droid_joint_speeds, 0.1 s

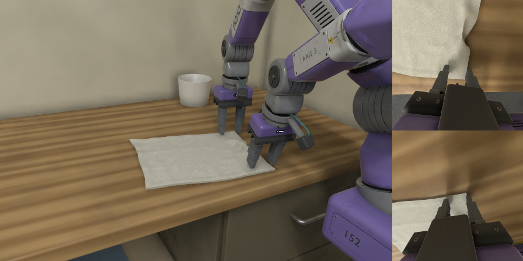R joints 15 26 -75 115 36 40 -9, 115 -564 23, 0 -4 -100, -98 17 0, 41. L joints -53 70 31 87 -45 40 5, 150 -375 25, -6 -30 -95, -98 17 0, 42. Torso joints 206. Camera 614 151 387, -44 -81 -40, -88 47 3

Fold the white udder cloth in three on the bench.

[0.13, 0.04, 0.12, 0.00, 0.08, -0.05, -0.06, 0.56, -0.01, 0.03, -0.02, 0.00, -0.01, -0.03, 0.01, 0.56, 0.000]
